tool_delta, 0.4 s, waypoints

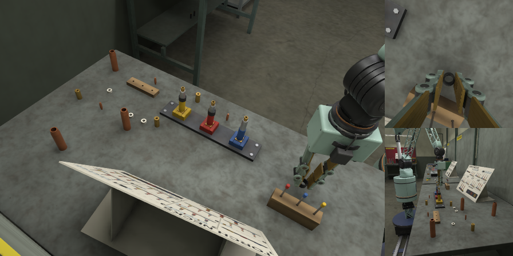R 353 635 368, 0 100 0, 98 0 -21, 23. Base. Camera 699, 5 76 65, 100 -6 0

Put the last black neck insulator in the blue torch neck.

R572389421500500500477 B500500500
